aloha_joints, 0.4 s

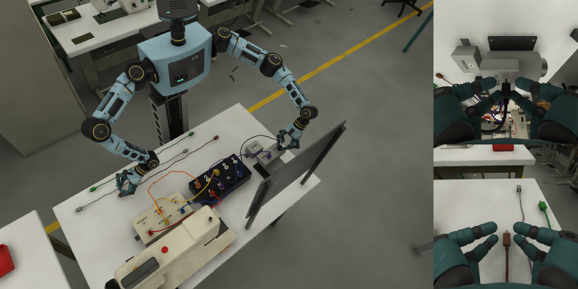R joints 61 68 -124 107 25 -96 -107, 275 -524 55, -1 -87 -50, -100 1 0, 20, tips 19 -19 109, 19 18 108, -19 21 131, -19 -21 131. L joints 74 37 -87 44 -63 74 -1, 595 255 153, 0 -50 -87, 100 -1 0, 24, tips 19 20 109, 19 -20 109, -19 -13 129, -19 14 129. Torso joints 796. Base. Camera 954 -541 1306, -41 38 -83, 61 79 6
[1.293, 0.640, -1.524, 0.770, -1.100, 1.295, -0.020, 0.21, 0.019, 0.020, 0.109, 0.019, -0.020, 0.109, -0.019, -0.013, 0.129, -0.019, 0.014, 0.129, 1.069, 1.193, -2.157, 1.869, 0.439, -1.679, -1.868, 0.18, 0.019, -0.019, 0.109, 0.019, 0.018, 0.108, -0.019, 0.021, 0.131, -0.019, -0.021, 0.131, 0.796, 0.000, 0.000, 0.000]

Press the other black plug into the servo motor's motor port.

[1.290, 0.631, -1.524, 0.755, -1.100, 1.296, -0.027, 0.21, 0.019, 0.020, 0.109, 0.019, -0.020, 0.109, -0.019, 0.002, 0.122, -0.019, -0.002, 0.123, 1.069, 1.192, -2.156, 1.869, 0.439, -1.680, -1.869, 0.19, 0.019, -0.019, 0.109, 0.019, 0.018, 0.109, -0.019, 0.021, 0.131, -0.019, -0.022, 0.130, 0.796, 0.000, 0.000, 0.000]
